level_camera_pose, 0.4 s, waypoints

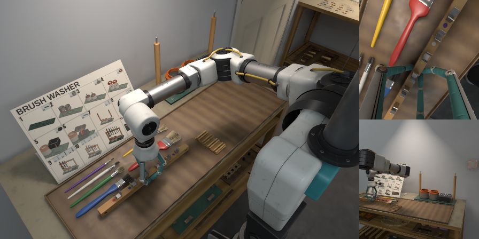R -96 828 514, 0 100 0, 71 0 -71, 16, tips 0 -22 199, 5 9 196, -7 9 196. Base. Camera 851, 1 72 70, 100 -2 0
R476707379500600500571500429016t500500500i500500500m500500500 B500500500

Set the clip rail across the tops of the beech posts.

R477698380500600500571500429001t500518495i498486497m503487498
